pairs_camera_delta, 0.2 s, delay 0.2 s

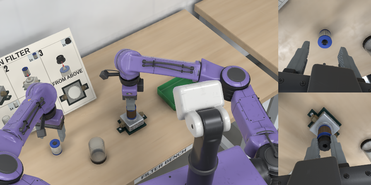R -29 39 1536, 2 66 75, -2 75 -66, 26. L -297 146 1479, 1 66 75, 98 14 -14, 62. Base. Camera 1300, -2 -66 -75

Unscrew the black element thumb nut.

R: position x=-2 y=+1 z=-1 rotation rx=+0.1 ry=-0.3 rz=+0.2 grip=+14 | L: position x=+0 y=+0 z=-1 rotation rx=+0.1 ry=+0.0 rz=+0.0 | base forward=+0 left=+0 turn_left=+0.0
